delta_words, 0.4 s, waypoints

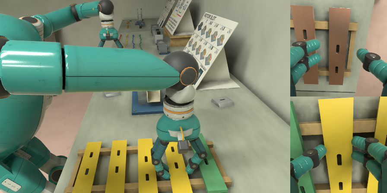R 55 376 402, 0 100 0, -100 0 -4, 35, tips 0 -26 145, 12 26 146, -12 26 146. L -184 309 1127, 0 100 0, -100 0 -4, 53, tips 0 35 146, 12 -34 147, -12 -34 147. Base. Camera 401, -2 43 90, 100 5 0

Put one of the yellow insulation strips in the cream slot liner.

R up 7 close 15t500514496i500488497m500488497 L right 0 open 1t500500500i500501500m500501500 B500500500
